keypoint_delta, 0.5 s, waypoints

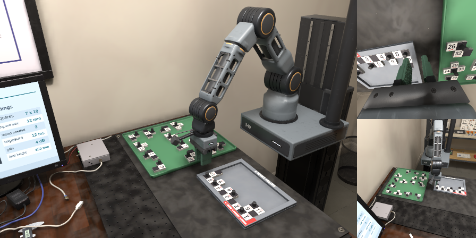R 65 591 856, 0 100 -1, -46 0 89, 25. Base. Camera 1441, -2 45 89, 100 4 0

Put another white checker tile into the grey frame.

R453494627470501492526501510 B500500500
